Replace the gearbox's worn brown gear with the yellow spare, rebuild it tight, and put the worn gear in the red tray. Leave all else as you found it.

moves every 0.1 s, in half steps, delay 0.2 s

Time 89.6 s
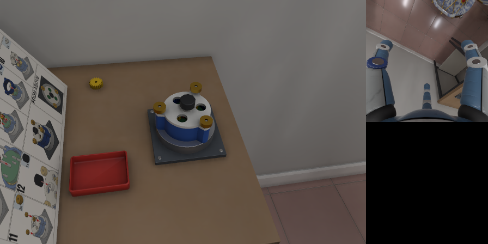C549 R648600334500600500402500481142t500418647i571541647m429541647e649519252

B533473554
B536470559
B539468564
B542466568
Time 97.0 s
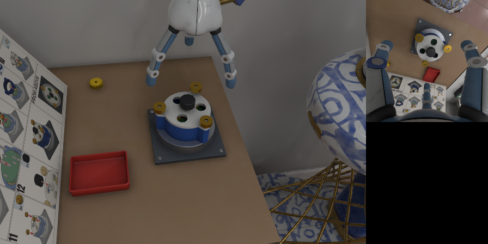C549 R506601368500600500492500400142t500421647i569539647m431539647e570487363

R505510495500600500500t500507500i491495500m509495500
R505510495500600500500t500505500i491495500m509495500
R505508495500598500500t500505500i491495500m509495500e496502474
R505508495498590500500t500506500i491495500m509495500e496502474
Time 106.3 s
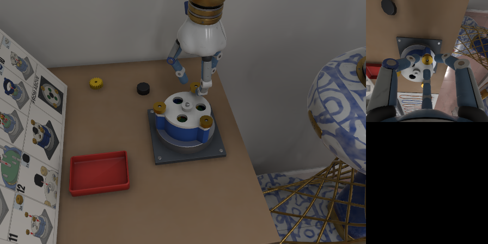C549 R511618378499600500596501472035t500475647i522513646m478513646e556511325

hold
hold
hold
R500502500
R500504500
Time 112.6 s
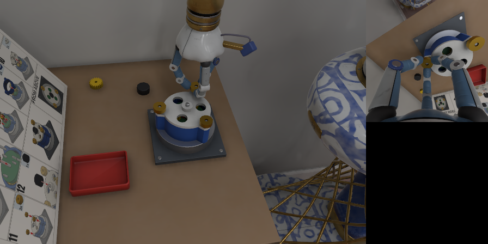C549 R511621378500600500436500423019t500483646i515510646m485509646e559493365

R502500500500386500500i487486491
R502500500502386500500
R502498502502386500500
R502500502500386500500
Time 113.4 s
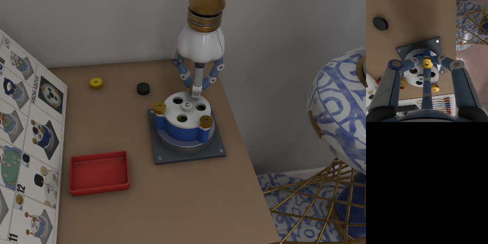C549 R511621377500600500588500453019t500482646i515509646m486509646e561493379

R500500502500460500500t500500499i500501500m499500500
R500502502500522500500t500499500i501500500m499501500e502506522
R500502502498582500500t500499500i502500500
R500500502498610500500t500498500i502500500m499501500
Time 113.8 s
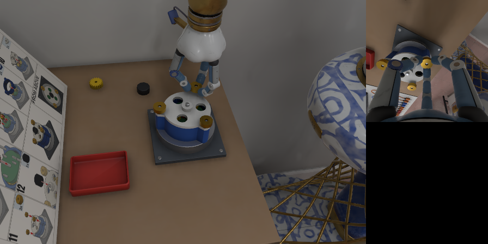C549 R511621377500600500599500513021t500481647i515510646m484509646e561494389

R500500500500618500500t500497500i503501500m498500500
R500500500500616500500i502501500
R500498500500616500500
R500498500500616500500
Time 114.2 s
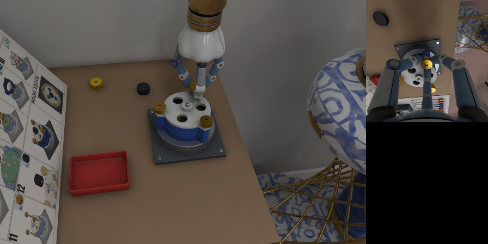C549 R511621377500600500582500442026t500478647i518510646m483511646e561494386

R500500498500614500500
R500500498500616500500i501501500m499501500
R500498500500616500500
R500498502500616500500
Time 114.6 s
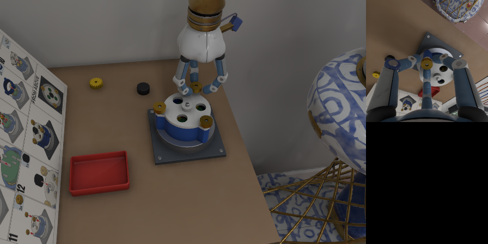C549 R511621377500600500506500400028t500477647i519511646m481511646e561493379

R500500500500616500500m499500500
R500500500500616500500
R500500500500616500500
R500500500500614500500
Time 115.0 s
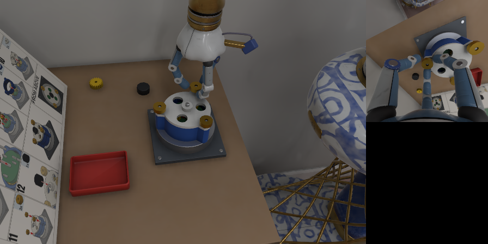C549 R511621377500600500425500433030t500477647i520512646m480512646e560492372

R500498500500614500500
R500498500500614500500
R500500500500616500500
R500500500500616500500
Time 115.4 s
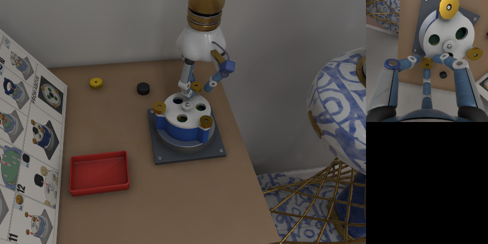C549 R511621377500600500401500517030t500477647i520512646m480511646e559493365

R502500500500614500500
R502500500500614500500
R500500500500616500500
R500500500500616500500e495512458
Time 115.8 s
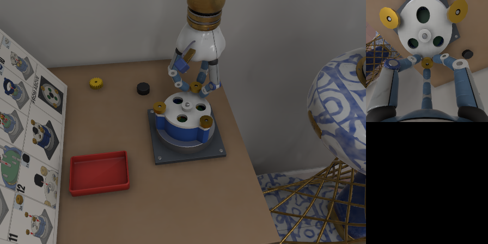C549 R511621378500600500452500588030t500477647i520512646m480511646e558494358

R500500500500614500500
R500500500500614500500
R500500500500614500500
R502500500500616500500
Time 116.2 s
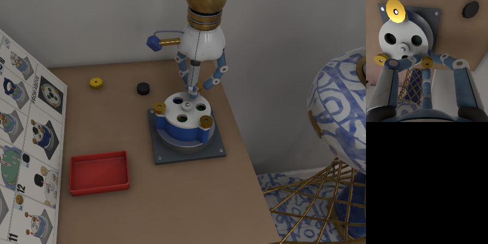C549 R511621378500600500528500596030t500477647i520512646m480511646e557497349

R500500500500616500500t500502499m501500500
R500500498500616500500t500506499i496498500m504498500
R500500500500614500500t500505500e496530452
R500500500500578500500t500504500i496498500m504498500
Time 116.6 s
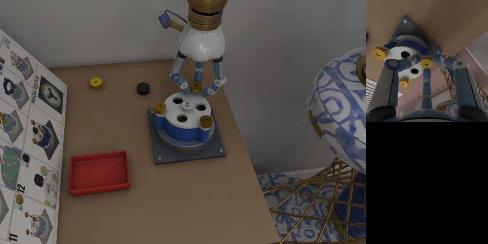C549 R511621378500600500592500538030t500477647i520512646m480511646e556501340

R500500500500532498500t500499500i496497500m504498500
Ri500499500m504498500
Rt500502499i498499499m501499499
Rt500509497i493496496m507496496
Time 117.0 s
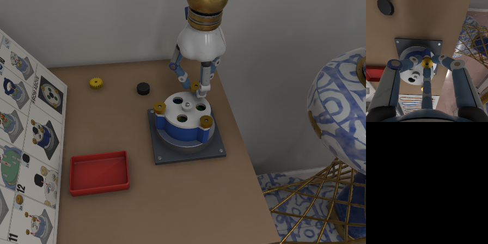C549 R511621378499600500596501471023t500480647i517510647m484509647e556505333

Rt500511496i489494495m510494495
Rt500511496i488493494m512493494
Ri488493494
Rt500511495m512493493
Ri487493494m513493493
Ri487493493
R502498500500498500500
R502498500500464500500
R502500500500418502500t500512495i486492493m514493493
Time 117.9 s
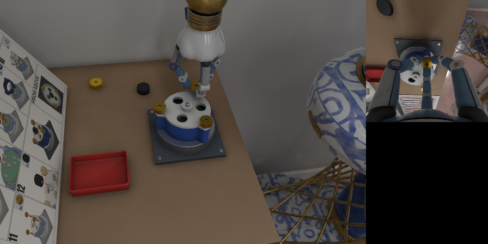C549 R511621378500600500595500470020t500481647i516509646m485508646e555505333

R500500502500390502500t500513494m515494492
R500498502500384500500t500512495i487491493
R500498500500384500500m515495493
R500498500500384502500
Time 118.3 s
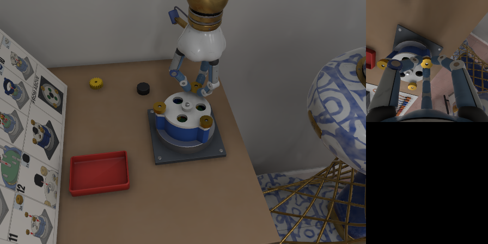C549 R511621378500600500598500522019t500481647i515509646m485507646e556501339

R500498500500386502500
R500500502500384500500
R500500502500386500500
R500498500500386500500
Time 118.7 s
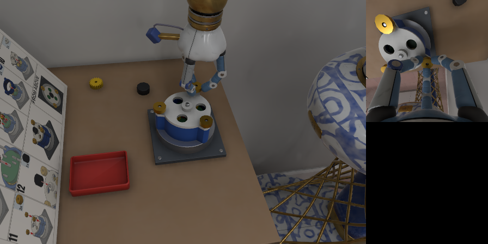C549 R511621378500600500543500590019t500482646i515510646m485508646e558497348

R498500500500386500500
R498500500500386500500t500510495i488490493m514495493
R500500500500386500500
R500500500500386500500
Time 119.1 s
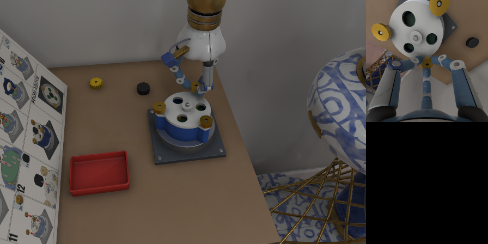C549 R511621378500600500457500590019t500482646i515510646m485508646e558494357

R500500500500386500500
R500500500500384500500
R500500498500384500500
R500500498500386498500
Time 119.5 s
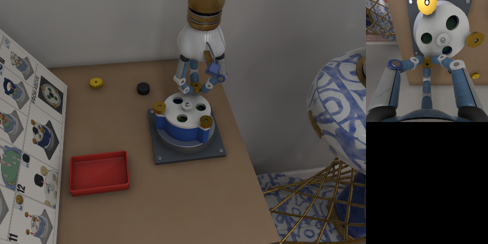C549 R511621378500600500403500524019t500482646i516509646m485508646e559493364

R500500500500386498500
R502500500500386500500
R502500500500384500500
R502500500502386500500
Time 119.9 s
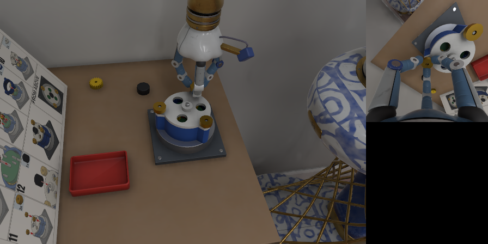C549 R511621378501600500420500440019t500482646i516509646m485508646e560493372

R502500500502386500500
R502500500500386498500
R502500500500386498500m515496493
R502502502500386500500
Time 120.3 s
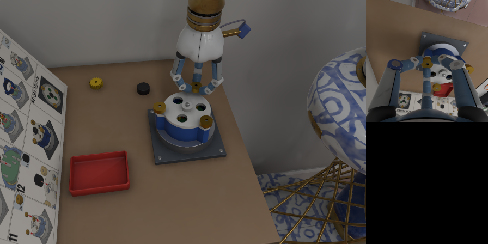C549 R511621377500600501497501400019t500482646i516509646m485508646e561493378

R502502502500386500500e501504528
R502502502500386498500
R502502502502386498500
R502502502500386500500t500509497i489491494m513496494
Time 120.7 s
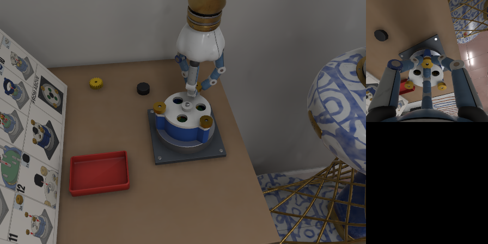C549 R511621377499600500576501435019t500482646i516509646m485508646e561494386

R502502502500416500500t500504498i495496497m506498497e505512540
R502502502500460498500t500499500i500501500m499500500
R500502502500522500500i501501500m499501500e500504510
R500502502500582500500t500499500i502501500m499502500
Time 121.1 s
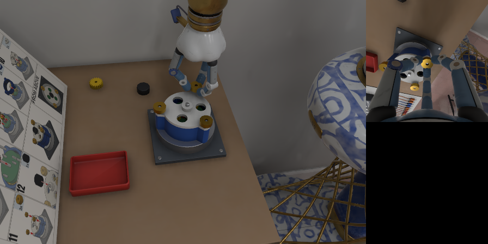C549 R511621377499600500600501508020t500482647i516509646m485508646e562496394

R502502502500610500500t500498500i502501500m499501500
R500500500500616502500t500497500i503501500m498501500
R500498500500616502500i502501500
R500498500500616500500t500499500
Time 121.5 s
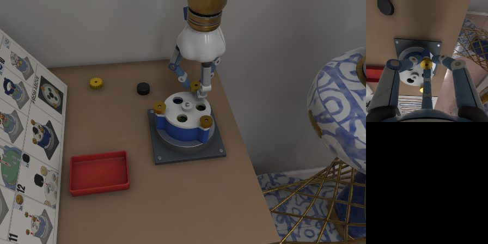C549 R511621377500600500593500462025t500479647i518510646m483510646e562495392

R498498500500616500500m499501500
R498498500500616500500m499501500
R500500500500616500500
R500500500500616502500t500499500m499500500
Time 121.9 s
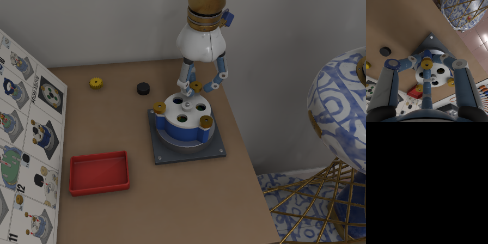C549 R511621377500600500539500408028t500477647i520511647m481511646e561493384

R500500500500616502500i501500500m499500500
R500500500500614500500
R500498500500614500500
R500498500498614500500
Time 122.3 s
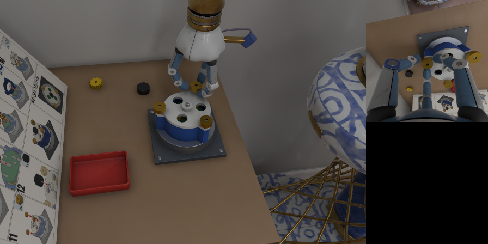C549 R511621377500600500451500413030t500477647i520511647m480511646e560492376

R502500500498616500500
R500500500500614500500
R500500500500616500500
R500500500500616500500
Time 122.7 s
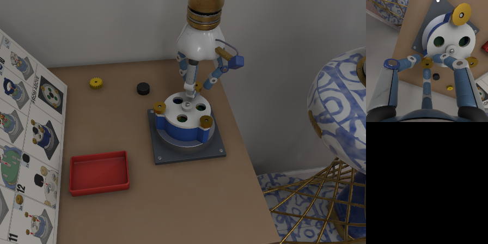C549 R511621378500600500400500494031t500476647i521511647m480512646e560492370

R500500500500614500500
R500500500500614500500
R502500500500616500500e497508458
R502500500500616500500
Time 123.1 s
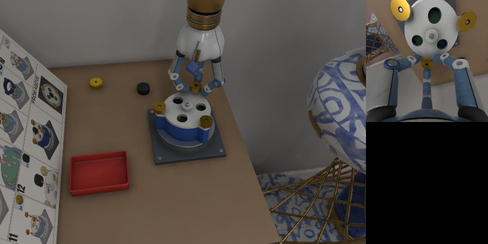C549 R511621378500600500433500574031t500476647i521511647m480512646e559493363

R500500500500616500500
R500500500500616500500
R500498500500614500500
R502500500500614500500
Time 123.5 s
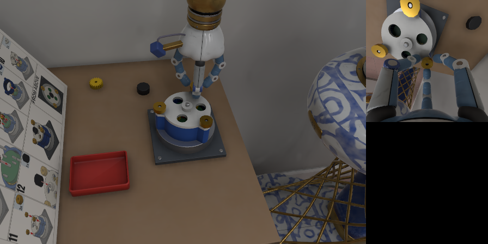C549 R511621378500600499517500599031t500476647i521511647m480512646e558495354

R500500500500616500500
R500500500500614498500t500501500i499500500m501500500
R500500500500614498500t500505500i496498500m504498500
R500500500500614500500
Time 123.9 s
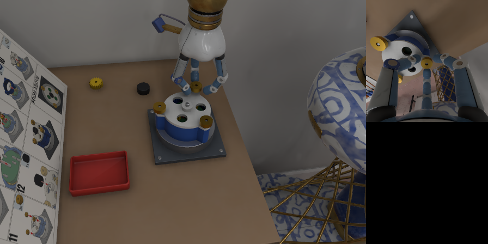C549 R511621378500600500588501548031t500476647i521511647m480512646e557498346

R500500500500580500500t500505500i496498500m504497500
R500500500500532500500t500500499i495498500m504497500
Rt500501500i499500500m501499500
Rt500505498i494497497m505496497
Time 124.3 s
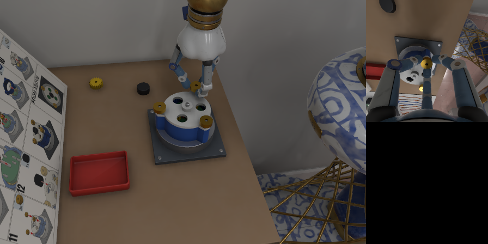C549 R511621378499600500597501477024t500480647i518510647m483510647e556502338

Rt500510496i489494494m510494494
Rt500512495i486492492m513492492
R500500500500484500500
R500498500500440500500
R500498500502402500500
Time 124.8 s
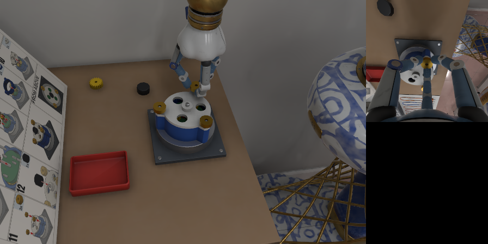C549 R511621378499600500595500470020t500482646i516509646m485509646e556502337

R500498500502388500500
R500498500500384500500
R500498500498384500500
R500498500500386500500
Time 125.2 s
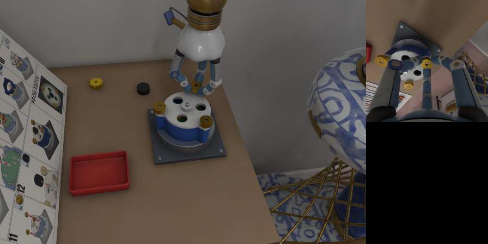C549 R511621378500600501595500533019t500482646i515509646m485509646e557499344

R500500500500386502500
R500498500500384500500
R500498500500384500500i488491493
R500500500500386500500
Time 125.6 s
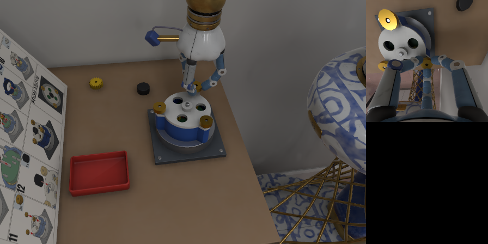C549 R511621378500600500534500594019t500483646i515510646m485509646e558495353

R502500500500386500500
R502498500500386500500
R500498502500384500500
R500500502500386500500
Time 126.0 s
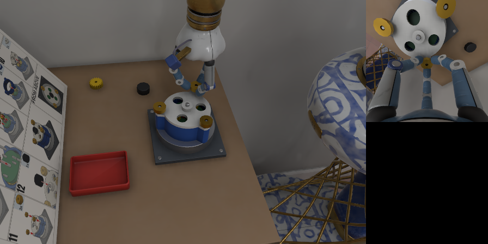C549 R511621377500600500448500585019t500482646i515509646m485509646e559493360

R500500500500386500500
R500500500500386498500
R500500502500386498500
R500500502500386500500
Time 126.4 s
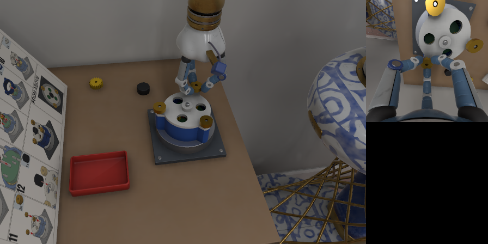C549 R511621377500600500401500512019t500482646i515509646m485509646e560492368

R500500502500386500500
R500500500500386500500
R500500500500386500500
R500500502500386500500
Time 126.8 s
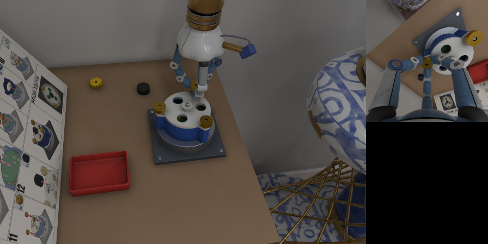C549 R511621377500600500428500431019t500482646i516509646m485509646e560492375

R500500502500386500500
R500500500500386500500i488490493m511491494
R500502500500384500500
R500502502500384500500
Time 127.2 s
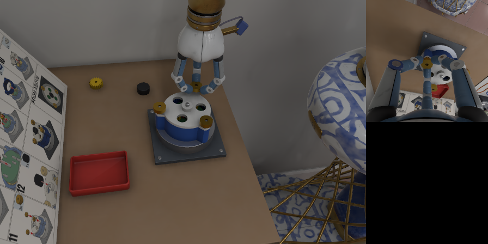C549 R511621377500600500508500400019t500483646i515509646m485510646e561493382

R500500500500386498500
R500502500500386498500
R500502500500386500500
R500502500500398500500t500507497i492494496m508495496
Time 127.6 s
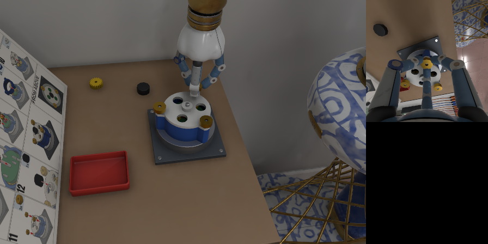C549 R511620377500600500576500435019t500482646i515509646m485509646e562495390

R500502500500438500500t500502499i498498499m502499499
R500502500500490500500t500499500i501500500m499500500
R502502500500552500500t500498500i502500500m499501500
R500502500500600500500t500498500i502501500m499501500
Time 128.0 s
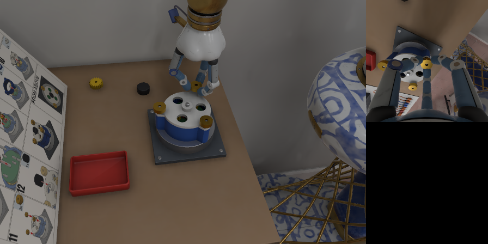C549 R511620377499600500599501511020t500482646i515509646m484509646e562497397

R500500500500616500500t500498500i502502500m498501500
R500498500500618502500t500498500m498500500
R500498500500616502500t500498500i502501500e498488456
R500498498500614500500
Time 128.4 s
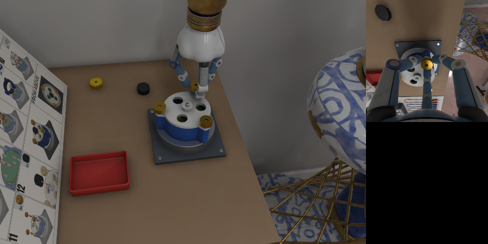C549 R511621377500600500593500462025t500479647i517510646m482511646e562495391

R498498500500616500500
R500500502500616500500m499501500
R500500500500614500500
R500498498500616500500
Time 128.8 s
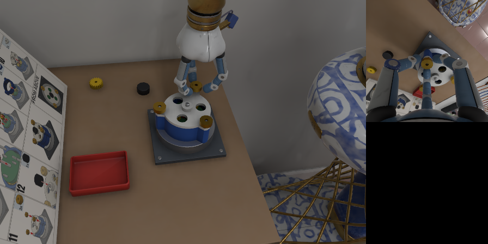C549 R511621377500600500517500401029t500477647i520511646m481511646e561493383

R500498500500616500500
R500500500500616500500
R500500500500616500500
R500500500500614500500
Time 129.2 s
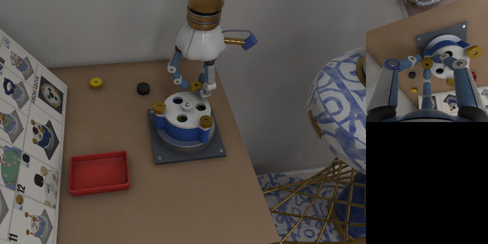C549 R511621377500600500442500418030t500477647i520511646m480512646e560492376

R500500500500614500500
R500500500500616500500
R500500500500616500500
R500500500500616500500
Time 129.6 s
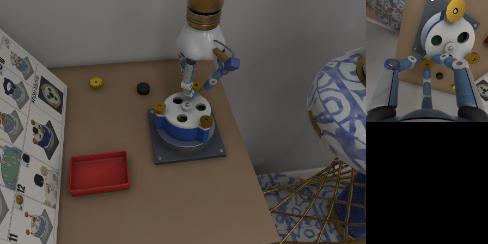C549 R511621377501600500400501505030t500477647i520511646m480512646e560493369

R500500500500616500500
R502500500500616500500
R502500500500614500500
R500498500500614500500e496510456
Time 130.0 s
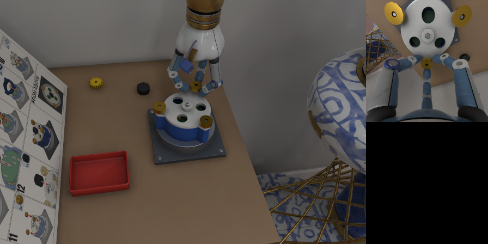C549 R511621378500600499442501582030t500477647i520511646m480512646e559493362

R500498500500616500500
R500500500500616500500
R500500502500616500500
R502500500500616498500
